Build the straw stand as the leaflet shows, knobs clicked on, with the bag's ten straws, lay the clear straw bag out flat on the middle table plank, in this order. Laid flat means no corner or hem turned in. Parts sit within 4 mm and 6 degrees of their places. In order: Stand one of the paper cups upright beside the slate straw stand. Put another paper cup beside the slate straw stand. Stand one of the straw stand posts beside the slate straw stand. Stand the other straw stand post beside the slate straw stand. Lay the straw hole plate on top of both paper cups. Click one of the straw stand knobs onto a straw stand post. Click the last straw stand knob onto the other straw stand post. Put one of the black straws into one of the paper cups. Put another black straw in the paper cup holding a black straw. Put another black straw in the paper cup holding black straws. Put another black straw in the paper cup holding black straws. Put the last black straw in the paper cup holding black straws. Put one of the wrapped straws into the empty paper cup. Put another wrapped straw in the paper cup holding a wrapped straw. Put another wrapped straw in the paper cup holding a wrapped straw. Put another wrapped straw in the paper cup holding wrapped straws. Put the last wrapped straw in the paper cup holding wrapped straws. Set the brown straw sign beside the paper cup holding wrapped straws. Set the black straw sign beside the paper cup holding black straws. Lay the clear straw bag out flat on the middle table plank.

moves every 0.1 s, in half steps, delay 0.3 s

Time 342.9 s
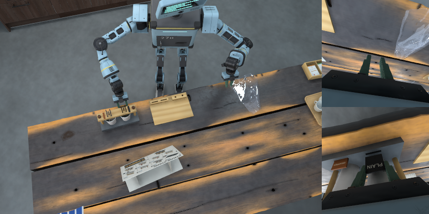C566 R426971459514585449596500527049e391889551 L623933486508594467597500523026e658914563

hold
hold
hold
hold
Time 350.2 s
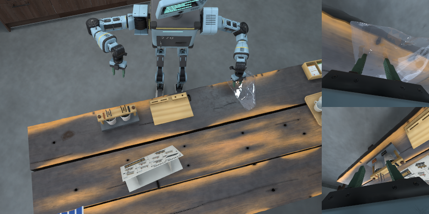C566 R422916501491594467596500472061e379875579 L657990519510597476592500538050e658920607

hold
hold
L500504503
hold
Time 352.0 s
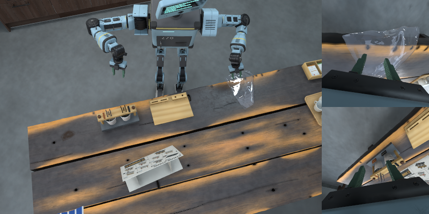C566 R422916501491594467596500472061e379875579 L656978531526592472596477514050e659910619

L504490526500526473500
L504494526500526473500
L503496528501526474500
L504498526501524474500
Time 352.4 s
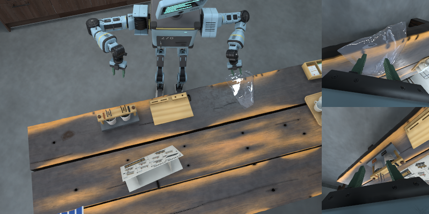C566 R422916501491594467596500472061e379876579 L657975537539585466590456493050e658906625

L503498528500526473500e476494539
L503500528500526473500e466504549
L503502528501526474500e470498544
L503506528503524473500
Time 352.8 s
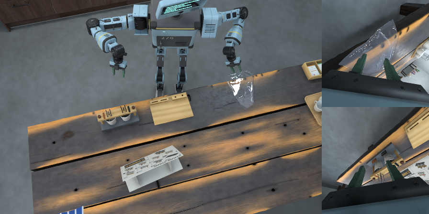C566 R422916501491594467596500472061e379876579 L658975543548577458576440477050e656903632

L501502526500526473500
L501504526500526473500
L500506524501526474500
L501506522501526474500
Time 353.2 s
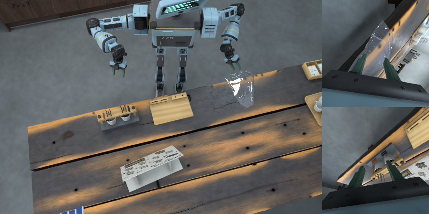C566 R422916501491594467596500472061e379875579 L658975548554567449557426463050e650902640

L501510519500524476500
L499510513499522478500
L500514510500518483500
L503528508e491514504
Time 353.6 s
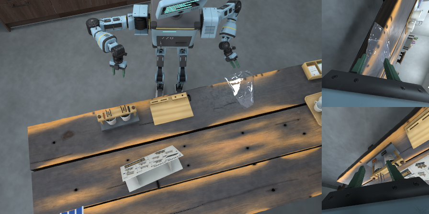C566 R422916501491594467596500472061e379875579 L658976553555558440536419454050e644900647

L505546507500502497500
L504552502
L502550496
L501536494
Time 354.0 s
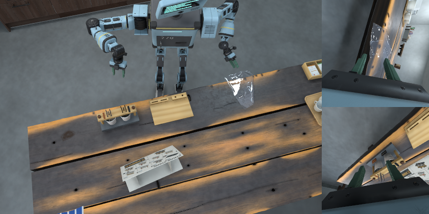C566 R422916501491594467596500472061e379875579 L659981555554551433520415451050e640902650

L500520497
L502510499
hold
L500502500
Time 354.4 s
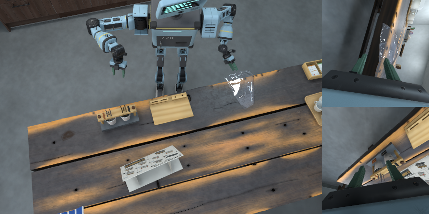C566 R422916501491594467596500472061e379875579 L659990555554551433519415451050e638910649

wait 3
L503500490
L508498480
L512498472
L514500468
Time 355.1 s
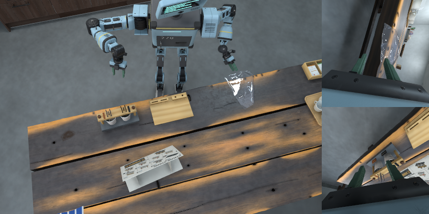C566 R422916501491594467596500472061e379875579 L659991555554551433520415451050e637911648

L514500468
L512500469e521506475
L510500473e520504476
L508500480
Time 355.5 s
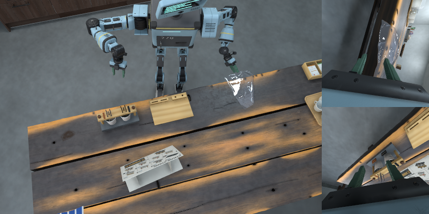C566 R422916501491594467596500472061e379875579 L661991549554551433520415451050e640913645

L505498489
hold
hold
L500500500500500500460
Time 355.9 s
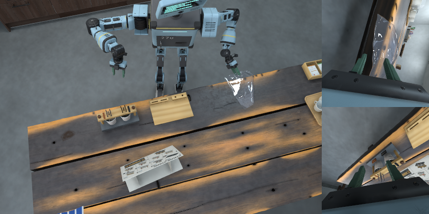C566 R422915501491594467596500472061e379875580 L664991543554551433519415451050e644915640

L500500500500500500460
L500500500500500500460
L500500500500500500470
hold
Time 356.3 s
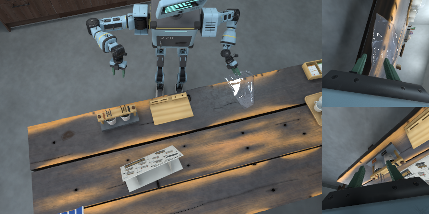C566 R422916501491594467596500472061e379875579 L664991543554551433520415451045e644915639

hold
hold
hold
hold
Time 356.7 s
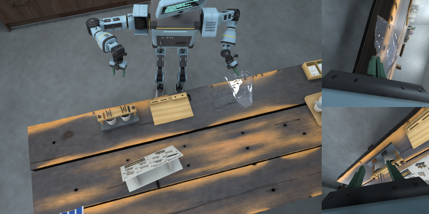C566 R422916501491594467596500472061e379875579 L664991543554551433520415451002e644915639

hold
L503484493503502500500
L507462483506506501500
L512436469510512500500
Re498500501 L514416458513514501500e559416465
L513408453514516500500e542426473
L513406453514516500500e525438487
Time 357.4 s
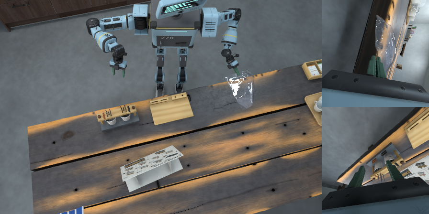C566 R422916501491594467596500472061e379875579 L665987542553553433519416449002e648911638

L515402455514516500500e517444493
L516402457514516500500e514448492
L516400457514516500500e509462496
L515402460514516500500e505482497
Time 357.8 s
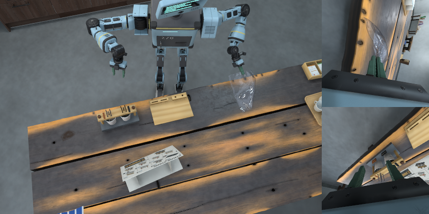C566 R422916501491594467596500472061e379875579 L668971534546559434513422439002e657894633

L514400461513516501500e506490491
L512400459514516502500e511502477
L503406453516518501500e519514457
L492410444517518500500e527526439
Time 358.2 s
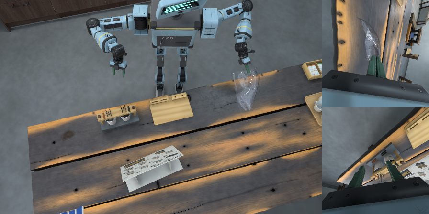C566 R422916501491594467596500472061e379875579 L671949525538566436505429430002e660886631

L481420435517518500500e533522412
L469428426517518500500e532508393
L460442420517518500500e531482385
L452452416516518501500
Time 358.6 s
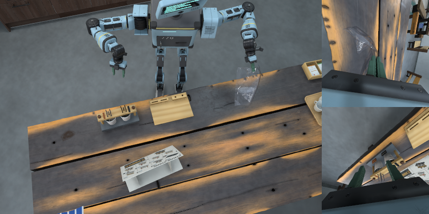C566 R422915501491594467596500472061e379875579 L672926514529575440495439421002e664888623

L448458414514516500500
L445462414514516500500
L445462414514516500500
L446464418513516501500
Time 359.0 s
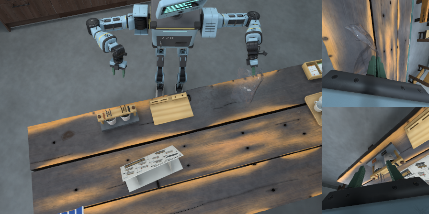C566 R422915501491594467596500472061e379875579 L664913497521582446484449416002e670885599

L456470431510514500500
L468478449507510500500
L479484468506506501500e485484459
L488492484e491496477
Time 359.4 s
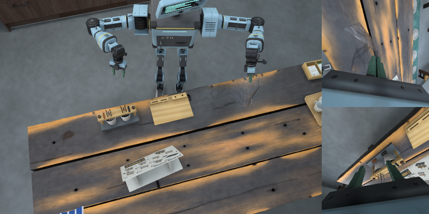C566 R422916501490594467596500472061e379875579 L653905478515587454474458413002e669873575

L494496492
L499496496500502500500
hold
hold
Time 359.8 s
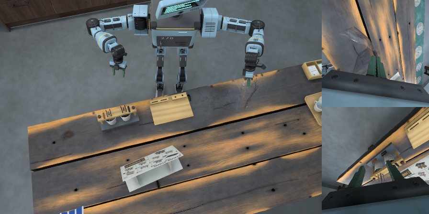C566 R422916501491594467596500472061e379876579 L648901470512590457469462413002e666869565

hold
hold
hold
hold
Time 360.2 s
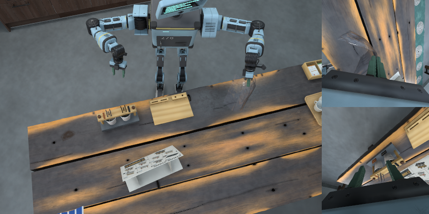C566 R422916501491594467596500472061e379875579 L648901470512590457469462413002e666868564

hold
hold
hold
hold
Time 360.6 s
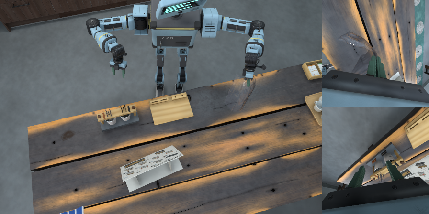C566 R422916501491594467596500472061e379875579 L648901470512590457469462413002e666868564

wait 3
B500502498
B500505495
B500509490
B500512486
B500516482
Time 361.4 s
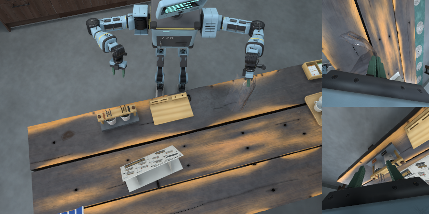C566 R421916502491594467596500472061e379875580 L647901469512590457468462413002e666868564

B500519478
B500523474
B500526471
B500528468
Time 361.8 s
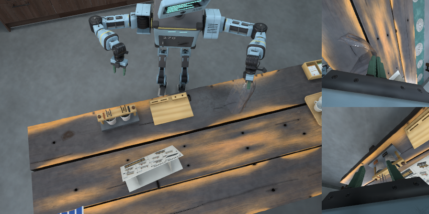C566 R423916505489594468595500468061e383875585 L647901465510590457465462414002e670868558

B500530465
B501532463
B501535461
B501537459
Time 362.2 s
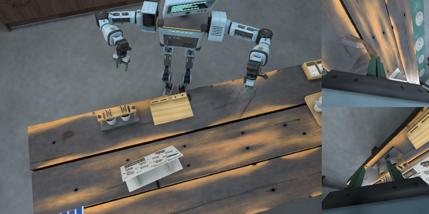C566 R426916515486594469591500459061e393875597 L646901453506590456457462418002e676868545

B501537457
B501538456
B500539456
B500539456
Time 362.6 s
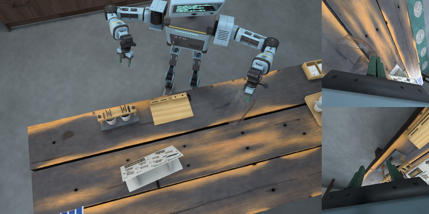C566 R432916527482594471586500448061e409875611 L642901438500590456447463424002e683868527

B501539455
L500500500 B501539455
B501538456
B501537458
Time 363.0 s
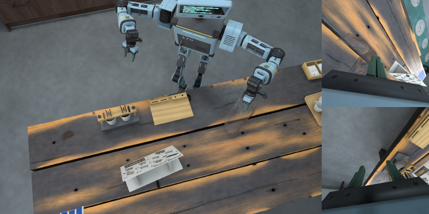C566 R439915539479594473578500437061e427875626 L636901423494590456438462432002e689868506

B501535460
B500533462
B500531464
B500529466
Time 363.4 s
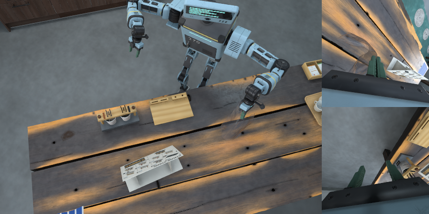C566 R448916549475594476569500428061e448875637 L628901409489590457429463440002e691868484

B501527469
B500524473
B500521477
B500517481
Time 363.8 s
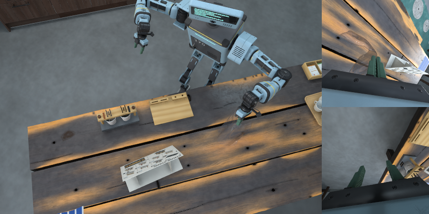C566 R456915557473594479561500421061e466875644 L620901398484590459423462448002e691868465

B500514484
B500510488
B500507493
B500503497
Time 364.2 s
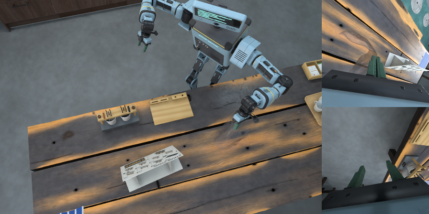C566 R462915561472594481556500417061e478875648 L615901392481590460420462453002e689868453

hold
hold
hold
hold
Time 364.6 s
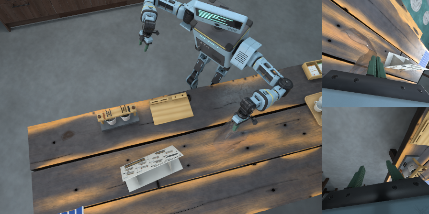C566 R463915562471594481554500416061e482875649 L613901390481590460419462455002e689868449

hold
L518500504500502497500
L537500508502504496500
L560500511501508494500
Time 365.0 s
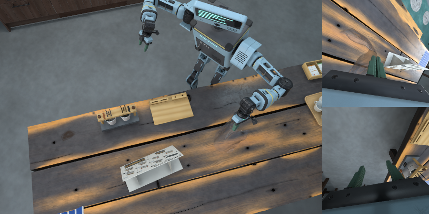C566 R463916562471594481554500416061e482875649 L613901390481590460419462455002e689868449

L572502515503510493500
L579502517501510492500
L579500517503510490500
L578500516503510490500
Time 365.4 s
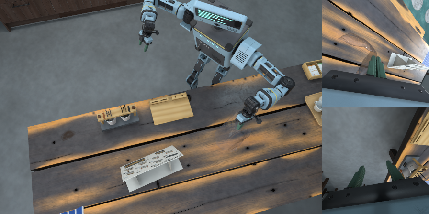C566 R463916562471594481554500416061e482875649 L620901392482590461417465457002e694870452

L578502516501510492500
L578502516501508492500
L580500516503508490500
L580500516503510490500
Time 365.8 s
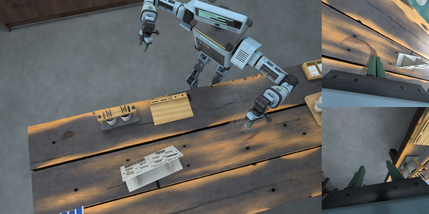C566 R463916562471594481554500416061e482875649 L639901396485592464411472464002e703876459

L579502515501510492500e530524535
L578502516503510493500e527518535
L578500516503510490500
L578500516503510490500
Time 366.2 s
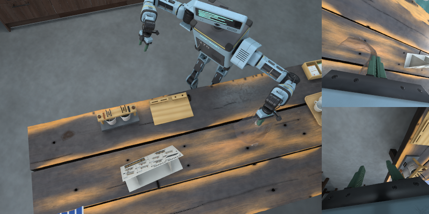C566 R463916562471594481554500416061e482875649 L656901399488594467407478470002e710883467

L578500516501508492500
L579502517501508492500
L580500516503510490500
L578500516503510490500
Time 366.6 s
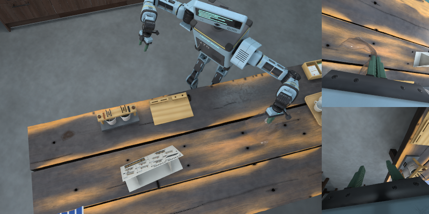C566 R463916562471594481554500416061e482875649 L673901403491595469404484477002e715887474

L578502516501510492500e518504532
L578502516501510492500e522492534
L579500515501510492500
L578500516501508492500
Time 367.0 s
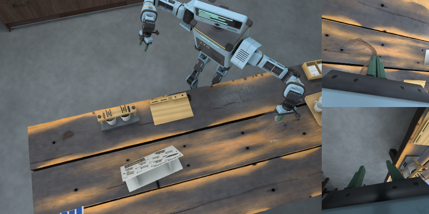C566 R463916562471594481554500416061e482875649 L690902406495596471402490484002e719891480

L577500514501508492500
L567500514503508493500
L553502512503506493500
L535500507501504494500
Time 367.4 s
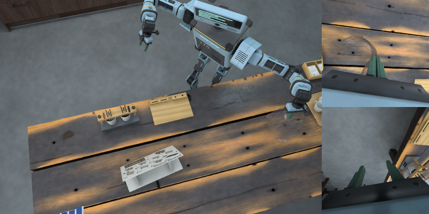C566 R463916562471594481554500416061e482875649 L707902410498596473401496491002e722891487

L520500503
L510500500
hold
hold
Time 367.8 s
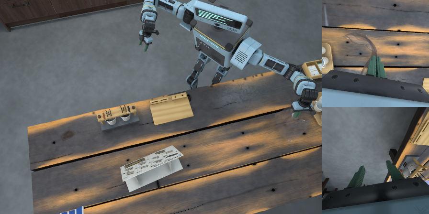C566 R463916562471594481554500416061e482875649 L717902412501597474400500495002e723892490

L500500500
hold
hold
hold
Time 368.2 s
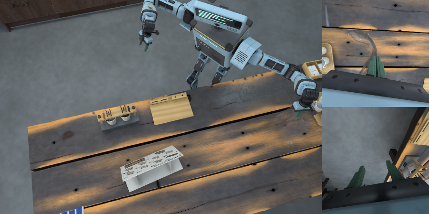C566 R463916562471594481554500416061e482875649 L718902412501597474400500495002e723892490

hold
hold
hold
hold
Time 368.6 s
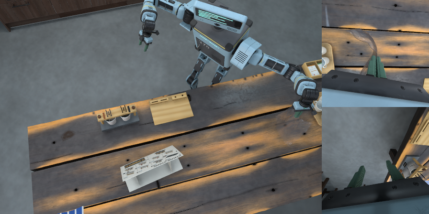C566 R463916562471594481554500416061e482875649 L718902412501597474400500495002e723892490

hold
hold
hold
hold
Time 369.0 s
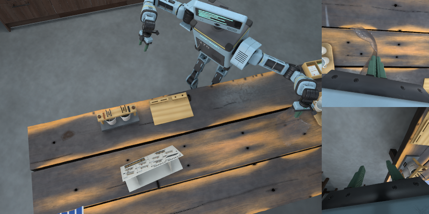C566 R463916562471594481554500416061e482875649 L718902412501597474400500495002e723892490

hold
hold
hold
hold
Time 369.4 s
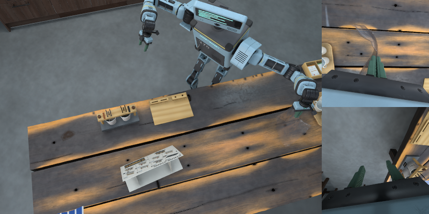C566 R463916562471594481554500416061e482875649 L718902412501597474400500495002e723892490

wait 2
L486510498500502497500
L470524492
L453538487501500494500
L440548484501500492500
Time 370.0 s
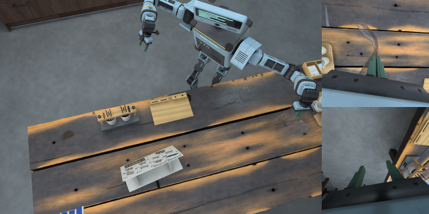C566 R463916562471594481554500416061e482875649 L718902412501597474400500495002e723892490

L433552482500500490500
L433552482500500493500e496492488
L434552483500500493500
L431550483500498493500
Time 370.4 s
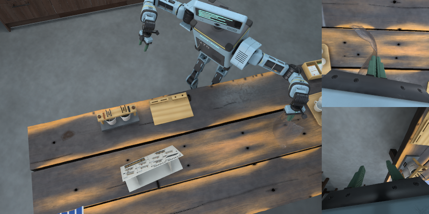C566 R463916562471594481554500416061e482875649 L707911409507597475400506495002e723892489

L430548481500496490500
L430548481500496490500
L431546483500496490500
L431546483501496492500
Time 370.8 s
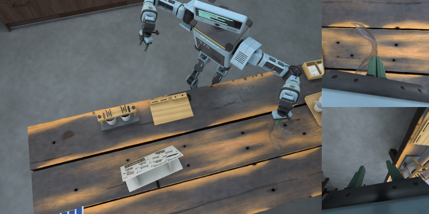C566 R463916562471594481554500416061e482875649 L694920406512596475401511495002e721891485

L433548482500494490500
L436550482500494490500
L438550485501494492500
L442550488501494492500
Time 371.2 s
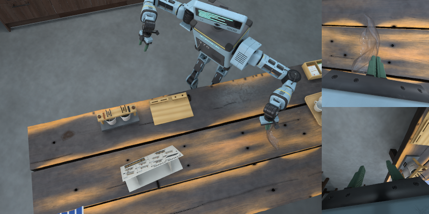C566 R463916562471594481554500416061e482875649 L677932401521595476402519491002e716887475

L446552487501496492500
L446556487501496492500
L446556487501494492500e436468445
L448556486500494493500e424464446
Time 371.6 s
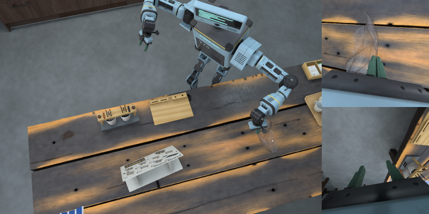C566 R463916562471594481554500416061e482875649 L665943398529593478405527486002e707881462

L451550486501494494500e421468451
L454554491503496493500e417476456
L459546490501496494500e420482464
L463544490500496497500e425488470
